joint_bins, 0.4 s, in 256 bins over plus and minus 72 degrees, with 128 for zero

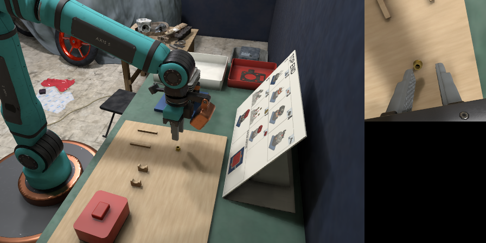R joints 20 0 112 1 68 6, 596 -191 849, 0 1 -100, 44 90 1, 30. Camera 543 -861 1442, 8 77 -63, 100 -10 0

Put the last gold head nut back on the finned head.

129 129 129 128 125 123 70
